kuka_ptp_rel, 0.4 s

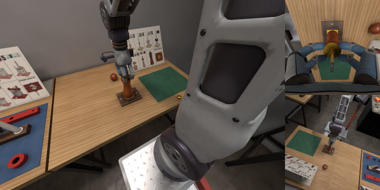R joints -6 5 123 0 53 6, 695 41 165, -1 0 -100, 100 0 -1, 31, tips 18 -25 130, 18 23 130, -18 22 130, -18 -24 130. Torso joints 355. Camera 299 153 483, 57 -31 -76, -48 -88 0

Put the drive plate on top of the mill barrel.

PTP_REL {A1 -0.03, A2 0.27, A3 0.49, A4 0.00, A5 -0.76, A6 0.03}
GRIP(16.6)
